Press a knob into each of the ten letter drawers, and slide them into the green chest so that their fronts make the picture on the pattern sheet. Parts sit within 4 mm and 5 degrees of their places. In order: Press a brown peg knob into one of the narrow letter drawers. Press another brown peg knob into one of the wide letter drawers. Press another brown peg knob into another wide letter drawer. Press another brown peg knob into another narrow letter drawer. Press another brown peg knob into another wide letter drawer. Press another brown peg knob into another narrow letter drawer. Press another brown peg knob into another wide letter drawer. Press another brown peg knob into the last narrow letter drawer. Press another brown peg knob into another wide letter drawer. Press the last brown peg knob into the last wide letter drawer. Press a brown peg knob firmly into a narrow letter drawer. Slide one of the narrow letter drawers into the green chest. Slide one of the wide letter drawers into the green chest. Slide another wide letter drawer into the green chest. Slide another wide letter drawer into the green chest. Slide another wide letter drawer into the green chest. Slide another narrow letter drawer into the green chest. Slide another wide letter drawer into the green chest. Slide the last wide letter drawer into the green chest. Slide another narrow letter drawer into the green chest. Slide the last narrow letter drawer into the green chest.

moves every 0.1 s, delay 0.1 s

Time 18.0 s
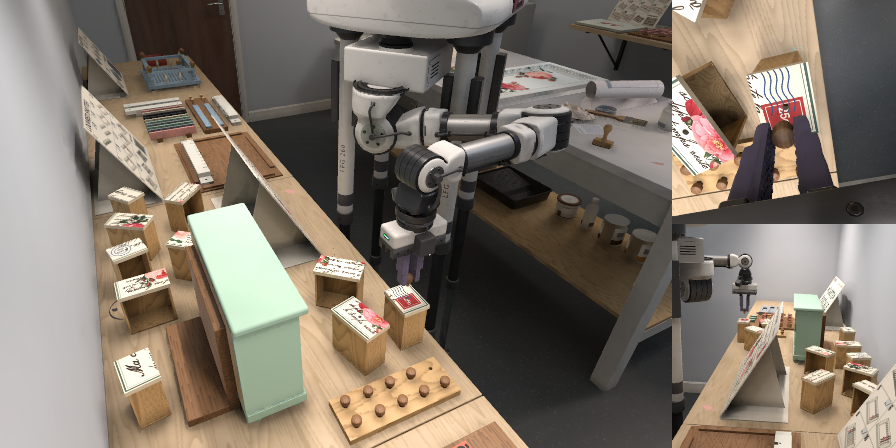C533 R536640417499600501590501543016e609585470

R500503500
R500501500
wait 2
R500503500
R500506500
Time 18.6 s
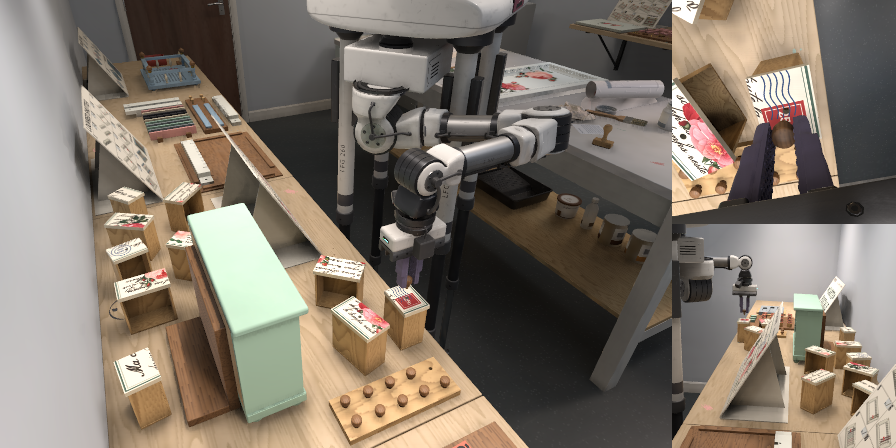C533 R536641417499600501590501543016e610586470

R500510500
R500511499
R500509500
R501506500
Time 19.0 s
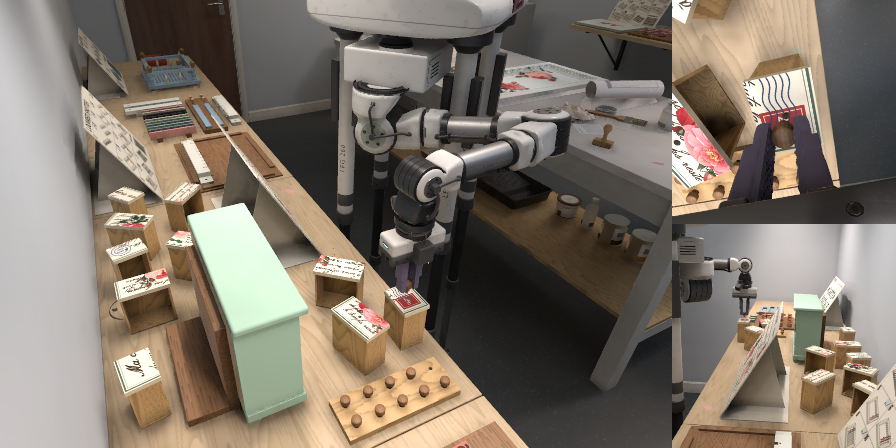C533 R536645417499600501590501543016e610588470

hold
hold
hold
R500501500
R501502500
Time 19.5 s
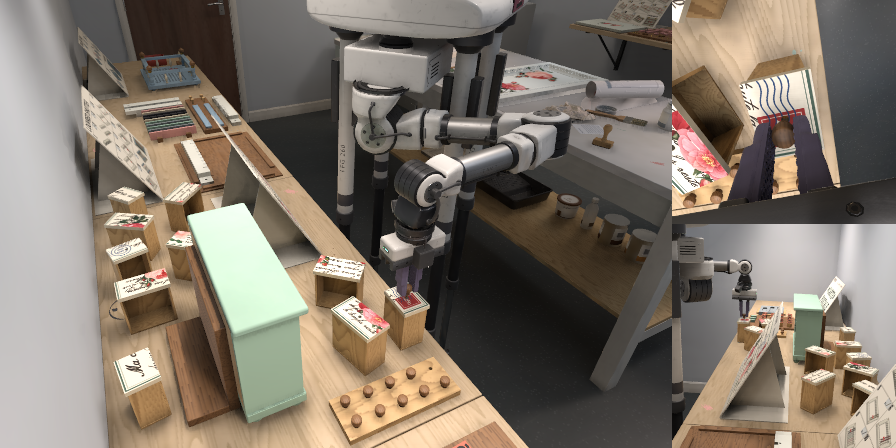C533 R536646417499600501590501543016e610589470

hold
R500502501
R499502501
R500503500
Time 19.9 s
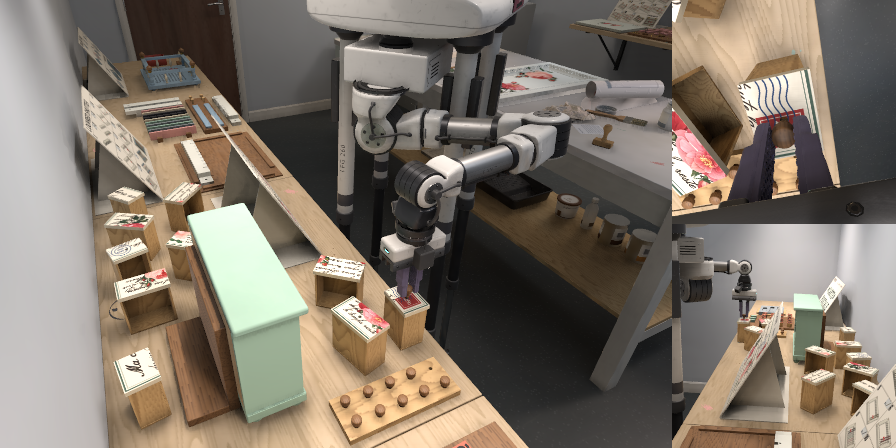C533 R537647417499600501590501543016e610589470

hold
R501502500
hold
R500501500
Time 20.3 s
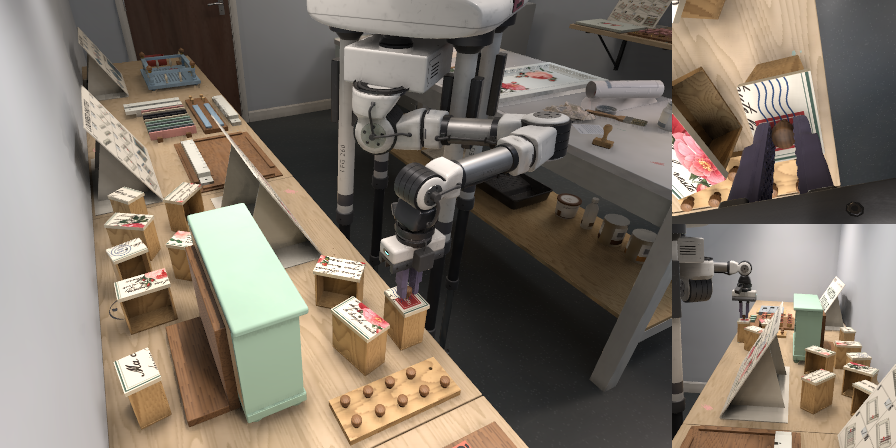C533 R537648417499600501590501543016e610589470

hold
hold
R500501500
R500502500
R500502501
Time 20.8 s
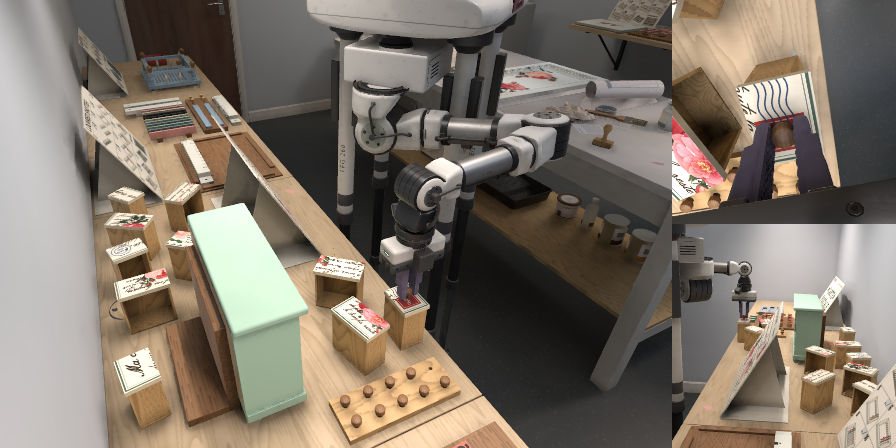C533 R537649417499600501590501543016e610590470

R500502501
hold
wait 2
R500501500
R500502500
